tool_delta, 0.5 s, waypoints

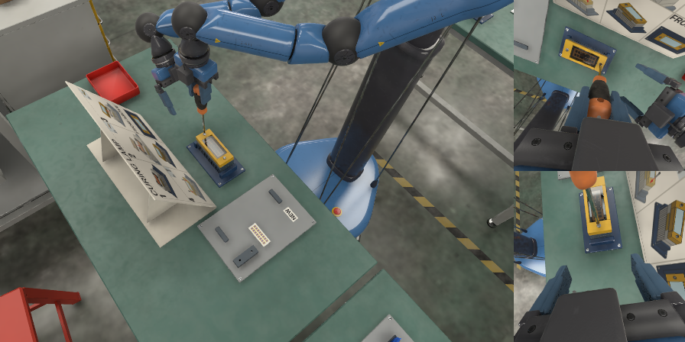R -163 872 703, 37 82 -44, -76 1 -65, 92. L -107 744 628, 1 100 0, -78 1 63, 31. Base. Camera 1824, 5 88 48, 100 -5 0

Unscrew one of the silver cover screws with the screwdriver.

R500500500 L500500500501501596470 B500500500
